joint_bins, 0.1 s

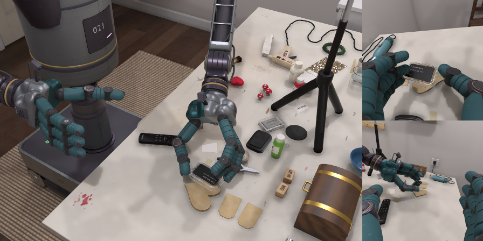R joints 87 60 15 132 92 69 -130, 489 -388 230, 97 24 -7, 25 -96 15, 202, tips 0 -119 232, 37 116 235, 0 116 235, -37 116 235. L joints 22 93 37 83 -99 -10 76, 774 -290 87, 33 -84 -43, -94 -25 -24, 72, tips 0 55 232, 37 -45 234, 0 -45 234, -37 -62 235. Torso joints 202. Camera 1062 -889 890, -38 62 -68, 85 52 0

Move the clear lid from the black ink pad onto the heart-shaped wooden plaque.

128 129 128 127 128 128 128 255 128 128 128 128 128 128 128 128 128 128 128 128 117 128 117 117 112 116 152 72 128 128 128 128 128 128 128 128 128 128 128 128 130
